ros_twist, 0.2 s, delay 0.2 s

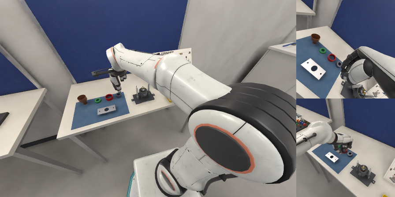R 561 203 165, 0 0 -100, 97 25 0, 9, tips 21 52 176, 34 83 178, 9 81 177, -14 61 79, -31 59 72. Camera 19 137 592, 68 -17 -72, -25 -97 0

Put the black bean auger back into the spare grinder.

twist: {linear: {x: 0.027, y: -0.122, z: 0.033}, angular: {x: 0.00, y: -0.01, z: 0.50}}
gripper: {position: 0.000}
thumb: {thumb_x: 0.000, thumb_y: 0.000, thumb_z: 0.000}
index: {index_x: 0.000, index_y: 0.000, index_z: 0.000}
middle: {middle_x: 0.000, middle_y: 0.000, middle_z: 0.000}
ring: {ring_x: 0.000, ring_y: 0.000, ring_z: 0.000}
little: {little_x: 0.000, little_y: 0.000, little_z: 0.000}
